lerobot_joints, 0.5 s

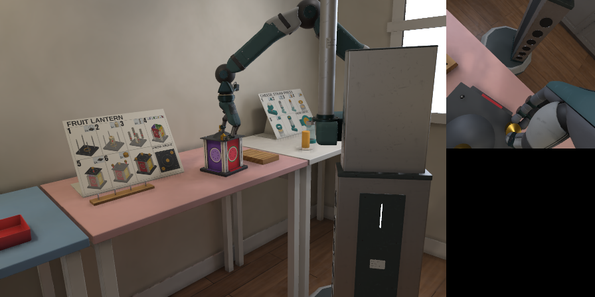R joints -95 37 91 52 -141, 47 551 175, 34 49 -80, -45 -66 -60, 16, tips 15 32 124, 21 62 125, 4 64 126. Torso joints 691. Base. Camera -1225 225 437, 94 25 -24, 25 -97 -4
{"j1.pos": -94.8, "j2.pos": 37.1, "j3.pos": 91.5, "j4.pos": 51.6, "j5.pos": -140.6, "grip.pos": 17, "thumb_x.pos": 15.4, "thumb_y.pos": 31.9, "thumb_z.pos": 124.2, "index_x.pos": 21.0, "index_y.pos": 61.7, "index_z.pos": 125.5, "middle_x.pos": 3.6, "middle_y.pos": 64.3, "middle_z.pos": 125.8, "t1.pos": 690.5, "forward.pos": 0.0, "left.pos": 0.0, "turn_left.pos": 0.0}

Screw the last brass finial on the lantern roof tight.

{"j1.pos": -95.0, "j2.pos": 43.4, "j3.pos": 80.3, "j4.pos": 56.3, "j5.pos": -81.0, "grip.pos": 0, "thumb_x.pos": 15.3, "thumb_y.pos": 37.6, "thumb_z.pos": 122.4, "index_x.pos": 21.0, "index_y.pos": 57.8, "index_z.pos": 124.2, "middle_x.pos": 4.6, "middle_y.pos": 60.8, "middle_z.pos": 123.9, "t1.pos": 690.5, "forward.pos": 0.0, "left.pos": 0.0, "turn_left.pos": 0.0}
